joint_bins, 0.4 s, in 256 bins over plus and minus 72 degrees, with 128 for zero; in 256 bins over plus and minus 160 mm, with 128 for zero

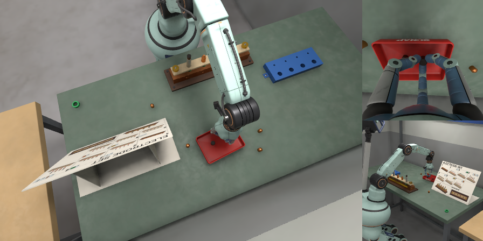R joints -9 33 68 -2 68 -66, 580 91 45, 0 0 -100, 26 97 0, 10, tips 0 -13 146, 12 7 146, -11 6 147. Torso joints 166. Base. Camera 716 -91 760, -30 4 -95, 19 98 -2

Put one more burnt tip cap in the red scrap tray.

128 130 131 128 123 128 0 128 124 130 133 130 131 123 131 131 128 128 128 128
